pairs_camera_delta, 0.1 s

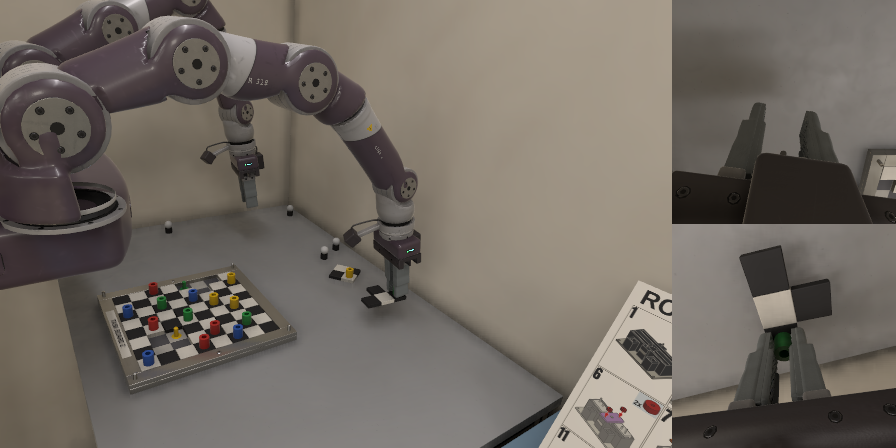R 122 125 942, 8 89 45, -44 -38 82, 16. L -219 -62 1198, 6 90 43, 40 38 -84, 34. Base. Camera 533, 7 -92 -39

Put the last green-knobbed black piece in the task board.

R: position x=-15 y=-21 z=-7 rotation rx=+0.2 ry=-5.8 rz=-2.2 grip=-16 | L: position x=+0 y=+0 z=+0 | base forward=+0 left=+0 turn_left=+0.0
